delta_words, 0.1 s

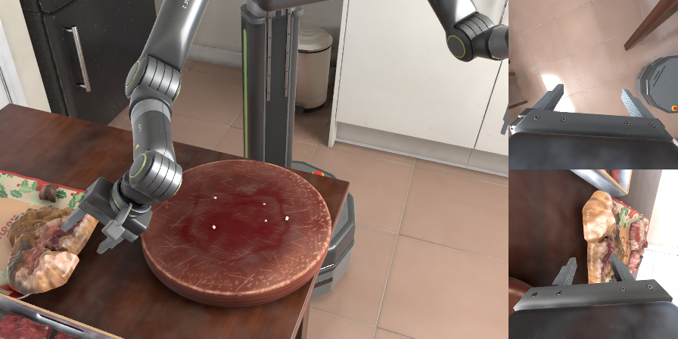R -301 695 669, -69 72 7, -71 -70 7, 64. L 572 644 890, -15 95 -27, -70 10 71, 110. Camera 754, 0 63 78, 100 0 0

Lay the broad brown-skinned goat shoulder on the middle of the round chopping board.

R left 7 down 2 near 1 L right 0
